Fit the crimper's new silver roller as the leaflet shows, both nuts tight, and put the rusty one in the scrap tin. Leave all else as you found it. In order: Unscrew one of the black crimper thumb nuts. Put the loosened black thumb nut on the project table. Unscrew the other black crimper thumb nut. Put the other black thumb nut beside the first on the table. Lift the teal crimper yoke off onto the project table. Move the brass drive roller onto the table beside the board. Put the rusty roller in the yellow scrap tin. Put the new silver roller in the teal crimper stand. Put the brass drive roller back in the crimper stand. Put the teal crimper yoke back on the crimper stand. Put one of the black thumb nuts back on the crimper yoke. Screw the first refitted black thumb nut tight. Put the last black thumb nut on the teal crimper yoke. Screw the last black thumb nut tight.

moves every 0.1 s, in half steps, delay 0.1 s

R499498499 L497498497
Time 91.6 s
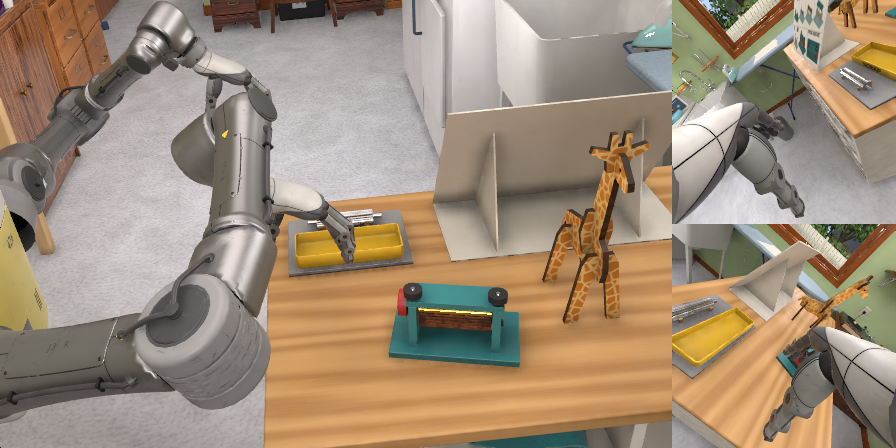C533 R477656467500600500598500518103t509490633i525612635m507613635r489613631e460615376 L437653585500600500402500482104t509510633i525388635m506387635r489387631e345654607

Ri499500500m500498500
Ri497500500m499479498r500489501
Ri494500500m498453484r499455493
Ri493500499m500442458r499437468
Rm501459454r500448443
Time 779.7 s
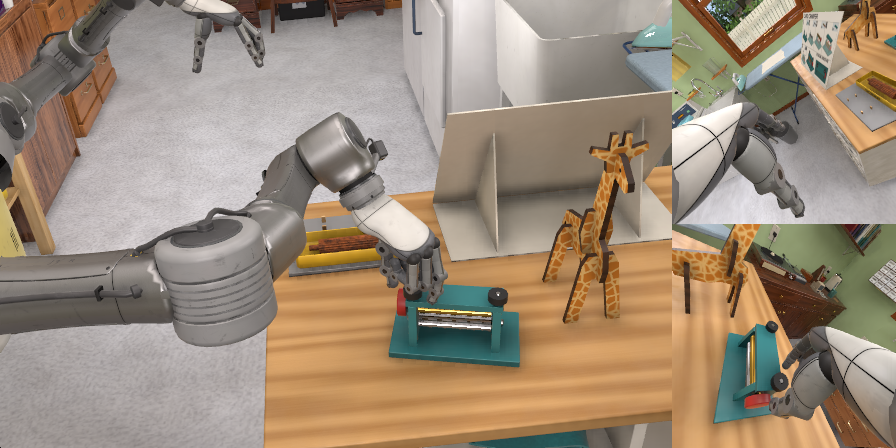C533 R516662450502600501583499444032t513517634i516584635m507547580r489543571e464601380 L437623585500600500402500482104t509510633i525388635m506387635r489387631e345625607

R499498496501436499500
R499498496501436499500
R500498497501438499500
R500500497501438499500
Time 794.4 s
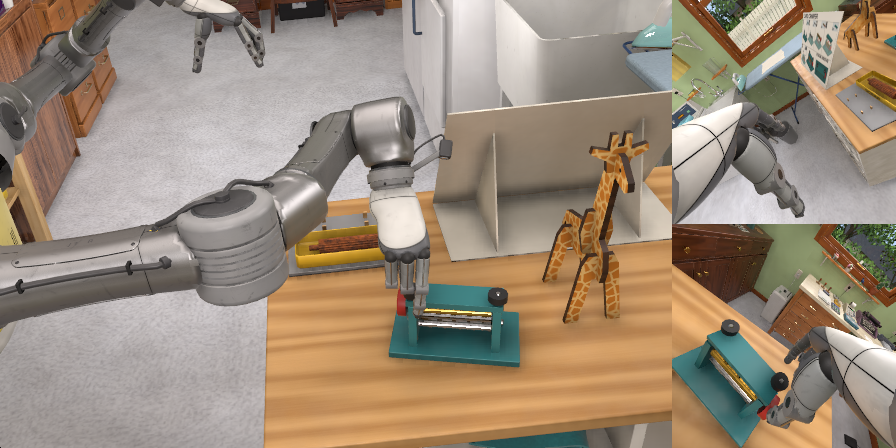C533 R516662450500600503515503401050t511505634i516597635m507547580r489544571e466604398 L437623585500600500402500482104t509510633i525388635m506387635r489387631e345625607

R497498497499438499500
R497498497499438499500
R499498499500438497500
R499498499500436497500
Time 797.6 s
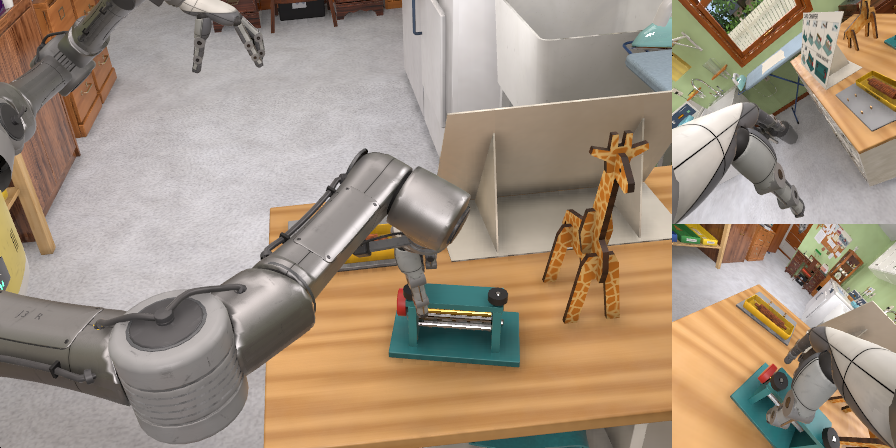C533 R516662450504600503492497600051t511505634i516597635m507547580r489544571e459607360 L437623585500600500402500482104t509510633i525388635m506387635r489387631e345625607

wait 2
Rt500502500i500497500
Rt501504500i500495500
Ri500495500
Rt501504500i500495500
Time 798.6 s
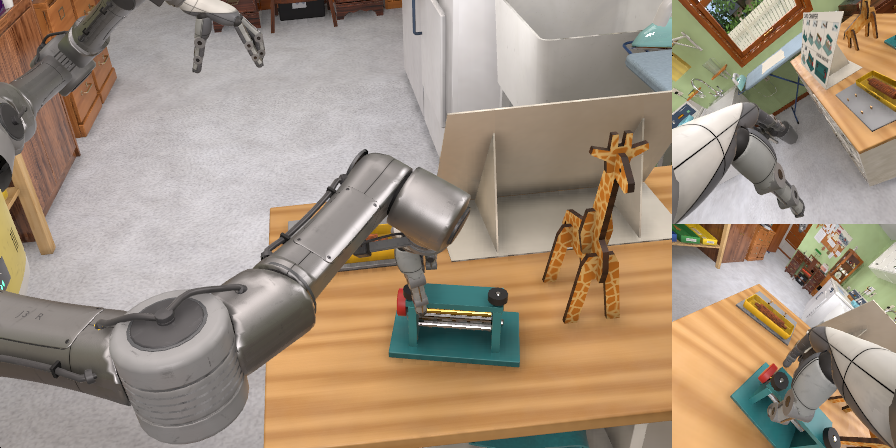C533 R516662450504600503492497600039t512512634i516587635m507547580r489544571e459607360 L437623585500600500402500482104t509510633i525388635m506387635r489387631e345625607

Ri500495500
Rt500503500i500495500
Ri500495500
Rt500502500i500495500
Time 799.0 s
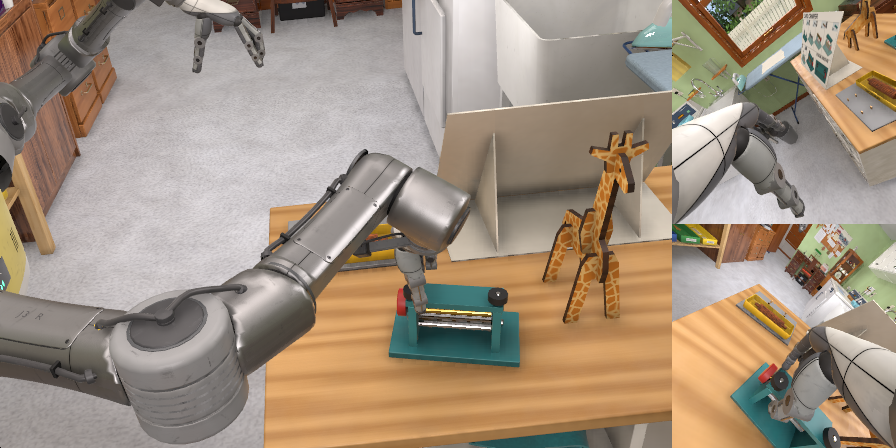C533 R516662450504600503492497600033t513515634i516581635m507547580r489544571e459607360 L437623585500600500402500482104t509510633i525388635m506387635r489387631e345625607

Rt501503500i500495500
Rt501504500i500495500
Rt501504500i500495500
Rt501505500i500495500
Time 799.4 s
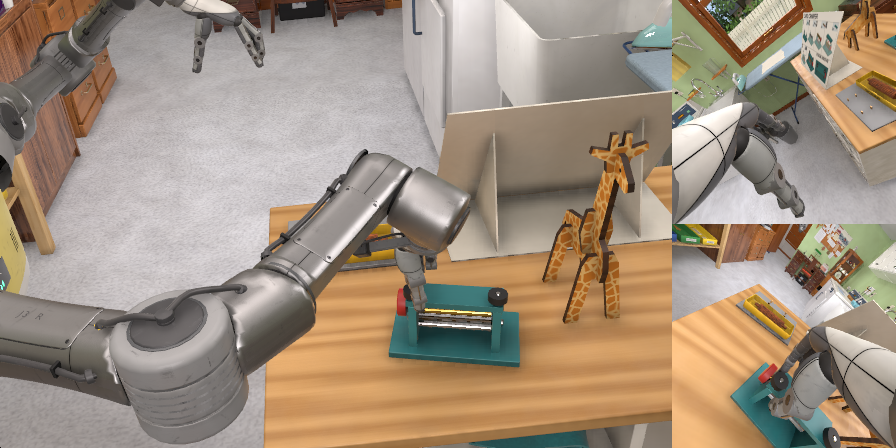C533 R516662450504600503492497600026t513518634i516575636m507547580r489544571e459607360 L437623585500600500402500482104t509510633i525388635m506387635r489387631e345625607

Rt501505500i500495500
Rt501505500i500494500
Rt501504500i500500499
Rt501504500i500500499
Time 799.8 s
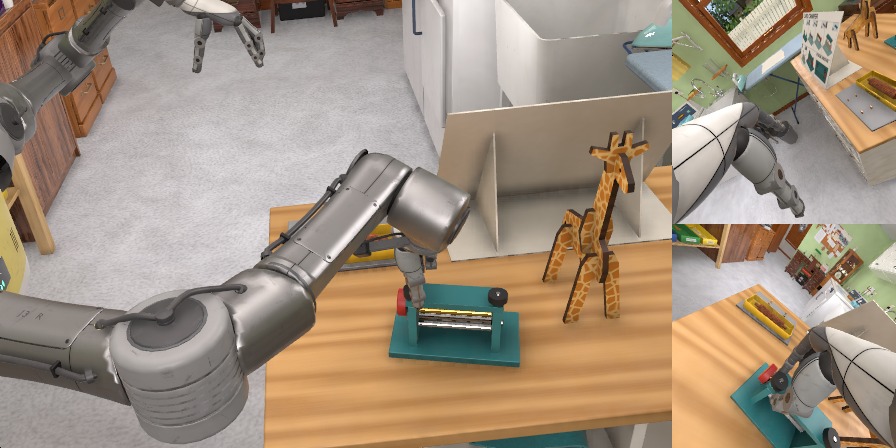C533 R516662450504600503492497600018t514524634i516571636m507547580r489544571e459607360 L437623585500600500402500482104t509510633i525388635m506387635r489387631e345625607

R499498496t501504500
Rt501504500i500501500
Rt501504500
Rt501504500
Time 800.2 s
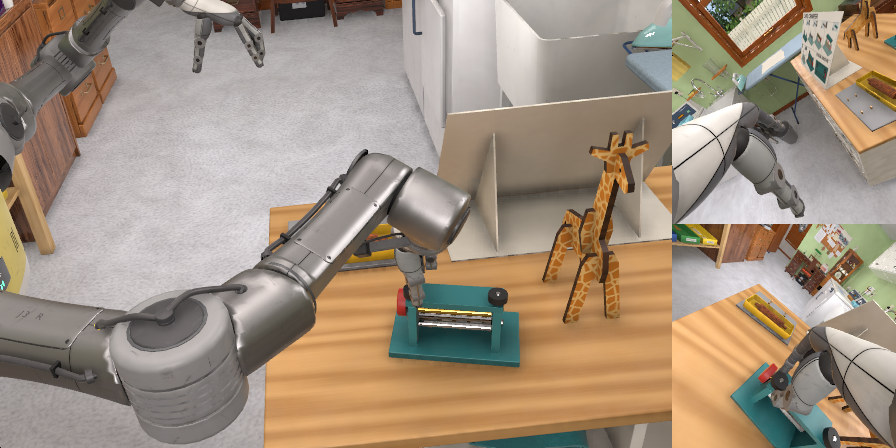C533 R516662450504600503492497600015t515529634i516573635m507547580r489544571e459607360 L437623585500600500402500482104t509510633i525388635m506387635r489387631e345625607

Rt501504500
Rt500501500
Rt500504499i500495499m500500499r500500499
Rt500509498i501489498m500500496r500500497
Rt501513496i502486496
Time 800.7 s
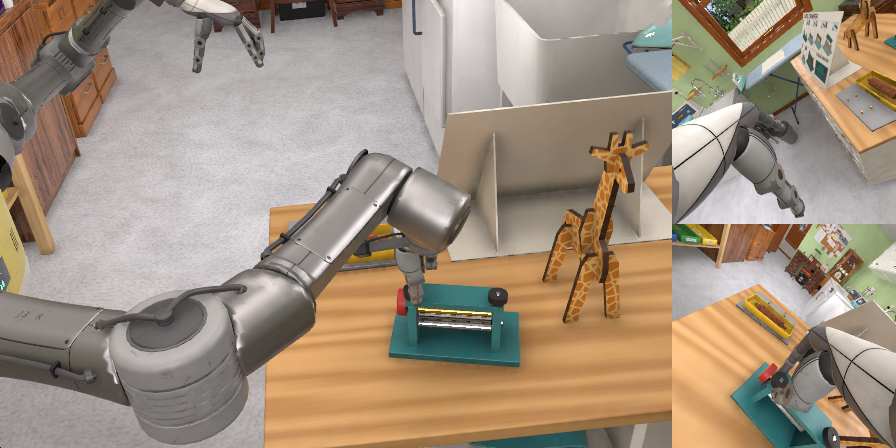C533 R516662450504600503492497600011t515532634i516571635m507548579r489544570e459607360 L437623585500600500402500482104t509510633i525388635m506387635r489387631e345625607

Rt501513496m500500497r500500497
Rt501514496i502486496m500500497r500500497
Rt501514496m500500497r500500497
Rt501513496m500500497r500500497
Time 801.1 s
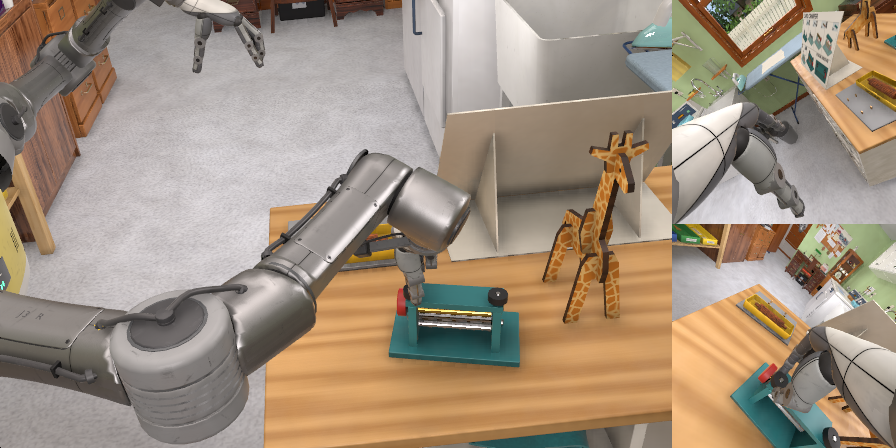C533 R516662450504600503492497600010t516532634i517571635m507548575r489544566e459607360 L437623585500600500402500482104t509510633i525388635m506387635r489387631e345625607

Rt501514496m500500497r500501497
Rt501513496m500500497r500501497
Rt501513496m500500497r500501497
Rt501513496m500500497
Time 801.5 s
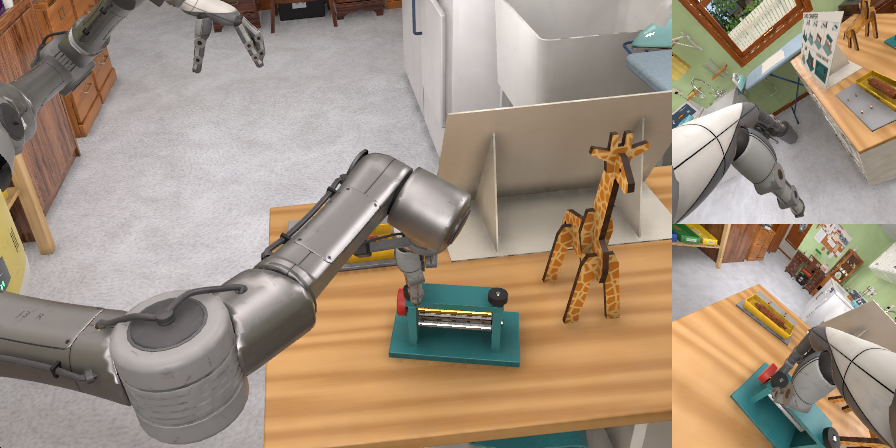C533 R516662450504600503492497600010t516532634i517571635m507548571r489545562e459607360 L437623585500600500402500482104t509510633i525388635m506387635r489387631e345625607

Rt501513496m500501497r500501498
Rt501513497
Rt501513497r499501499
Rt501513496
R497498497500516500500t501514496
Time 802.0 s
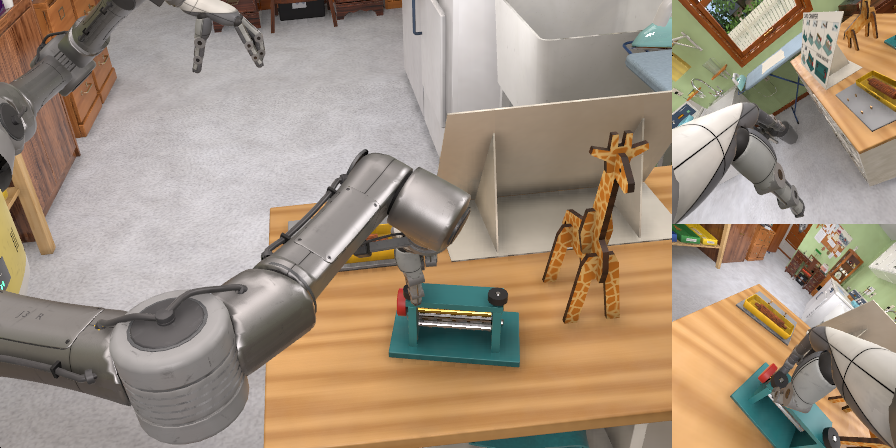C533 R516662450504600503492497600011t516532634i517570635m507549568r489546560e459607360 L437623585500600500402500482104t509510633i525388635m506387635r489387631e345625607

R497498497500542503500t501514496
R497498497501562501500t501514496
R497498497501568501500t501514496
R494498497503564500500t501514496
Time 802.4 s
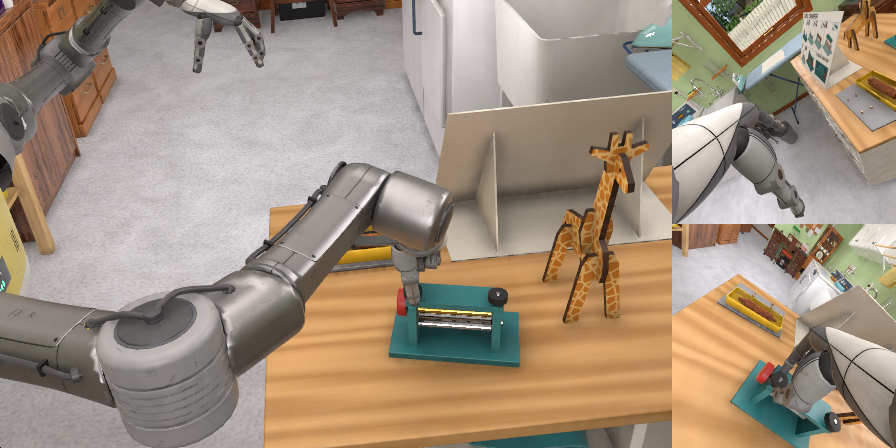C533 R517662450503600502524498597011t516532634i517570635m507549568r488546560e456602355 L437623585500600500402500482104t509510633i525388635m506387635r489387631e345625607

R499498499503558500500t501514496
R500498497503554500500t501514496
R500498497501554501500t501514496
R499498499501560501500t501514496
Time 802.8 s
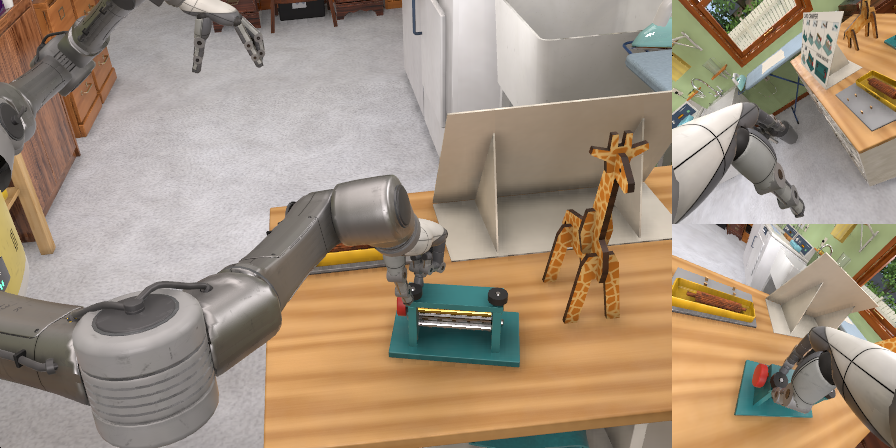C533 R517662450503600501561497579011t516532634i517570635m507549568r488546560e455600353 L437623585499600500402499482104t509510633i525388635m506387635r489387631e345625607

R496498501501570501500t501514496
R496498501501578501500t501514497i501488497
R497498500499474499500t501514497
Rt501514496
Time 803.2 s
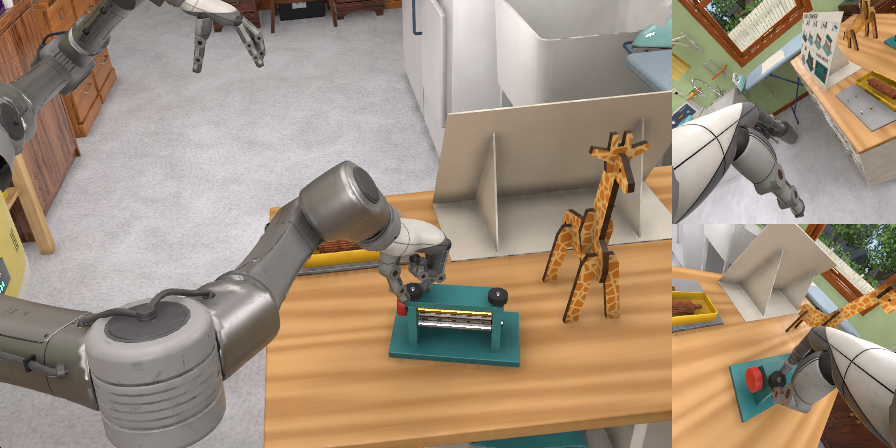C533 R517662449501600501589499545010t516532634i516569635m507549568r488546560e456602354 L437623585500600500402500482104t509510633i525388635m506387635r489387631e345625607

hold
Rt501513496
Rt501513496
R497498500t500507498i501493498
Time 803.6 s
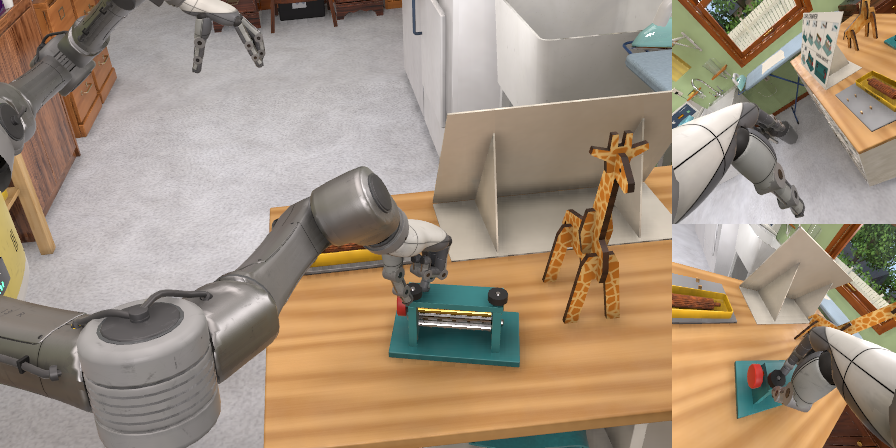C533 R517662449502600501575498566009t516533634i516569635m507549568r488546560e455602353 L437623585500600500402500482104t509510633i525388635m506387635r489387631e345625607

Rt500501500i500499500
Rt500499500i500501500
Ri500501500
Ri500501500
Rt500499500i500501500
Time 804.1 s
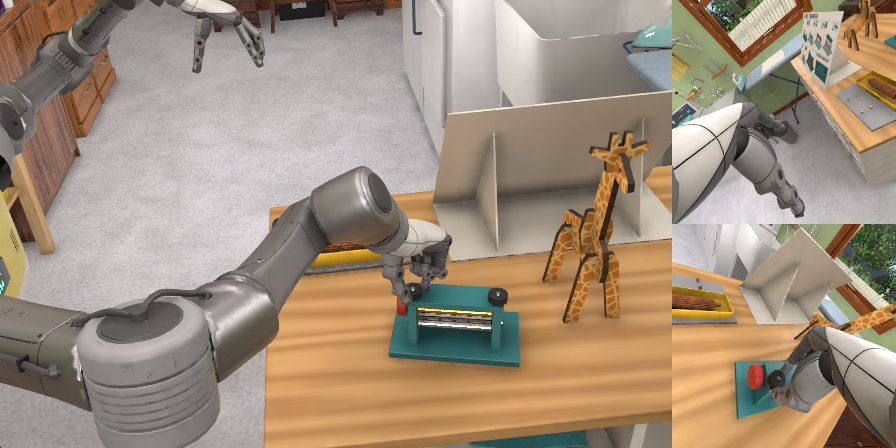C533 R517662449502600501575498566013t515531634i516571635m507549568r488546560e455602353 L437623585500600500402500482104t509510633i525388635m506387635r489387631e345625607

Rt499496500i500504500
Rt498491500i500508500m500499505r500498505
Rt498488500i500511500m500499506r501497507
Rt498488500i500511500m499500506r501498508
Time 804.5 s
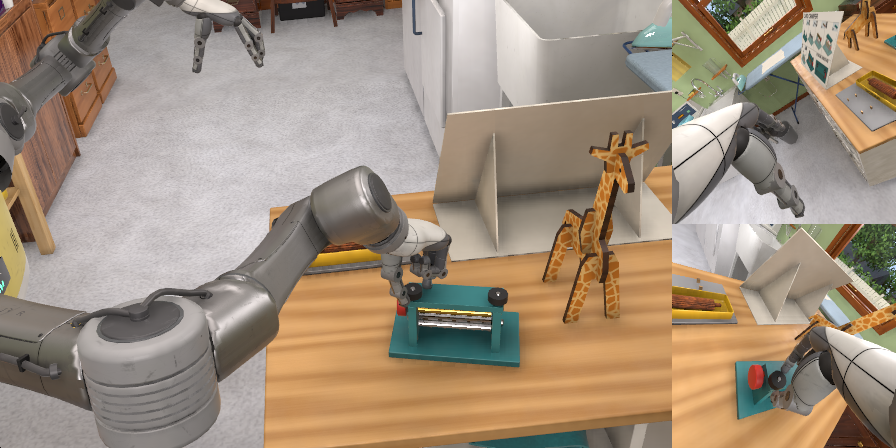C533 R517662449502600501575498566024t514523634i516579635m507548572r489544565e455602353 L437623585500600500402500482104t509510633i525388635m506387635r489387631e345625607

Rt498489500i500511500m499500506r500499506
Rt498490500i500511500m500500506r500500504
Rt498490500i500511500m500499505
hold
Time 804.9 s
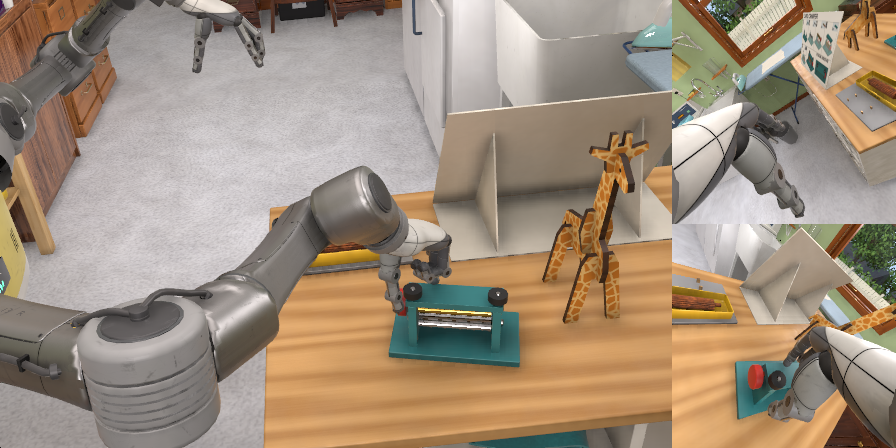C533 R517662449502600501575498566045t512509634i516594636m507547579r489543571e455602353 L437623585500600500402500482104t509510633i525388635m506387635r489387631e345625607

hold
hold
Rt500499500
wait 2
R497498497500490500500
R497498497499472499500
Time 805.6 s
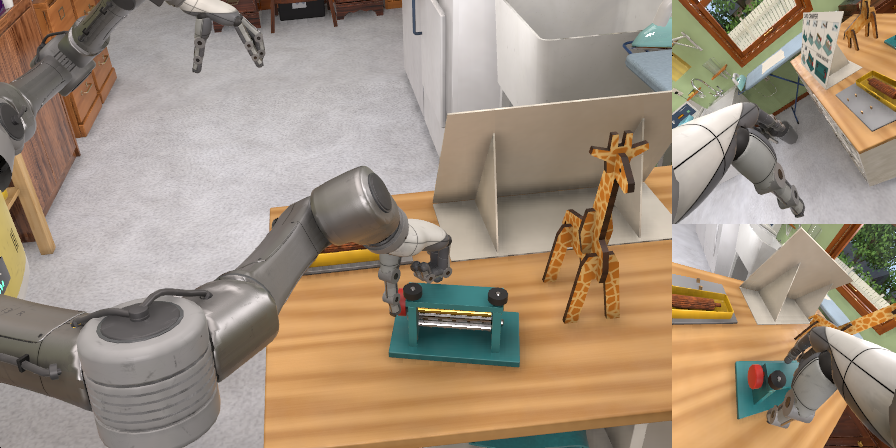C533 R517662449502600501574498567050t511505634i516597635m507547580r489543571e455601353 L437623585500600500402500482104t509510633i525388635m506387635r489387631e345625607

R497498497499456499500
R497498497499450499500
R497498497501450499500
R497498497501450499500
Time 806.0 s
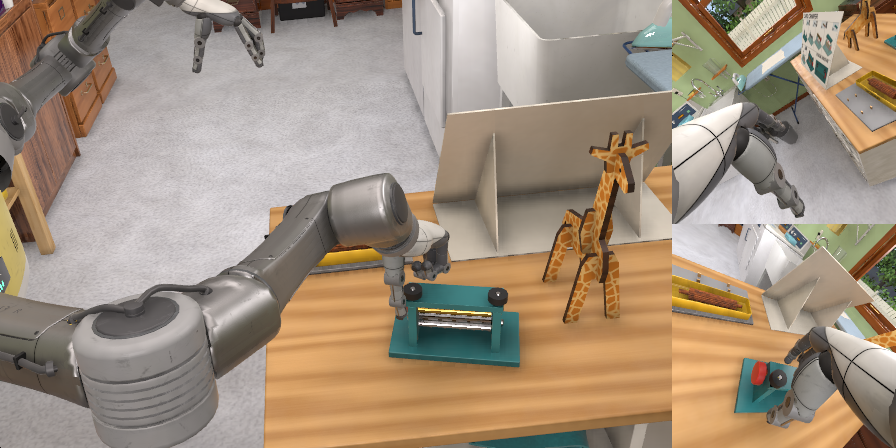C533 R517662449503600500550498587050t511505634i516597635m507547580r489543571e455600353 L437623585500600500402500482104t509510633i525388635m506387635r489387631e345625607

R496498496499450499500
R494498497499452499500
R496498499499468499500
R497498497500486500500
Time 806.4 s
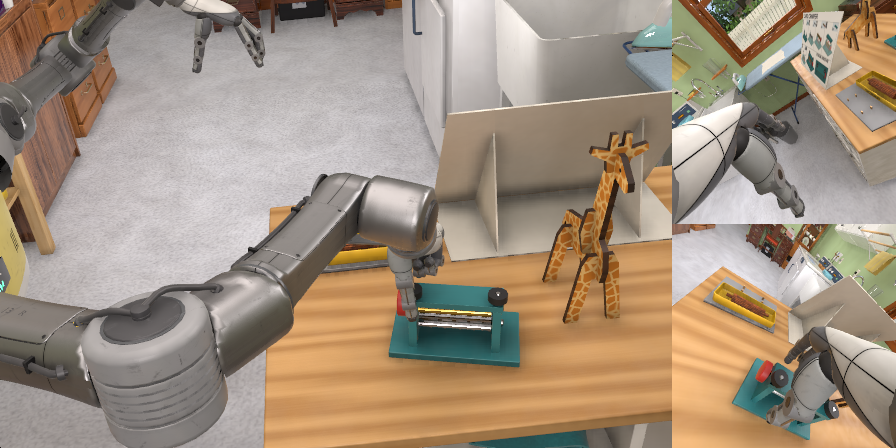C533 R516662449504600502517498598050t511505634i516597635m507547580r489543571e457603356 L437623585500600500402500482104t509510633i525388635m506387635r489387631e345625607

hold
hold
hold
hold
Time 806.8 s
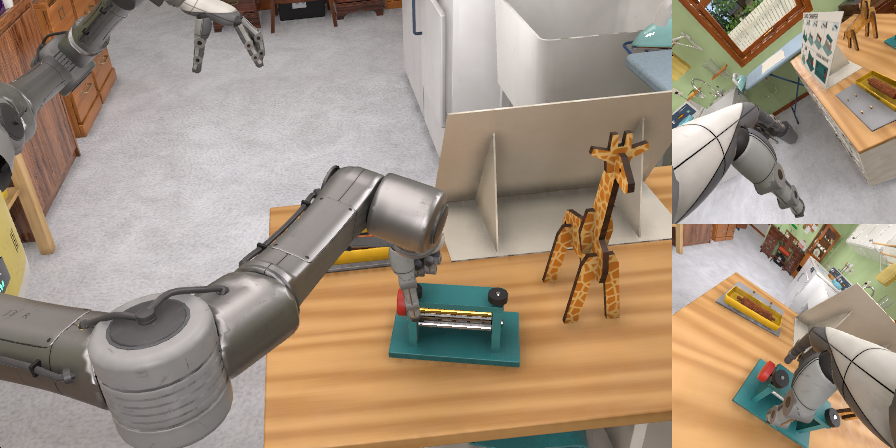C533 R516662449504600502514498599050t511505634i516597635m507547580r489543571e457603356 L437623585500600500402500482104t509510633i525388635m506387635r489387631e345625607

hold
Rt500501500i500497500
R496498499t500503500i500495500
hold
Rt500503500i500495500
Rt500503500i500495500
Ri500495500
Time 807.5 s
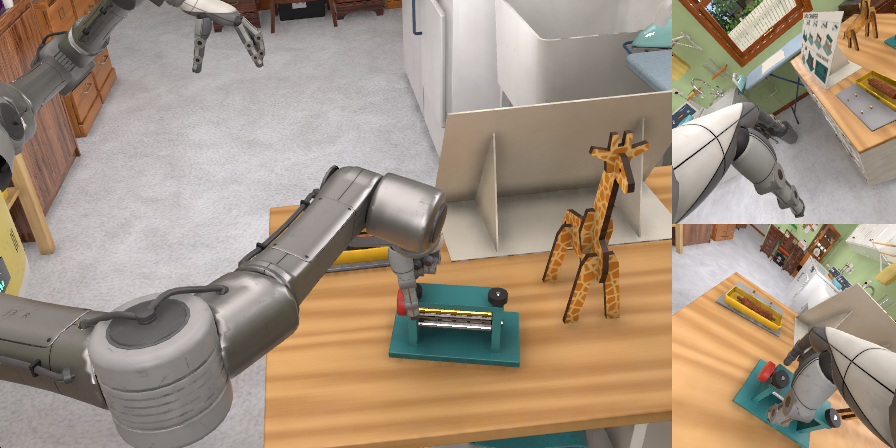C533 R516662449504600501514498599044t512508634i516591635m507547580r489543571e457603356 L437623585500600500402500482104t509510633i525388635m506387635r489387631e345625607

Rt500502500i500495500
Rt500502500i500495500
Ri500495500
Rt500502500i500495500
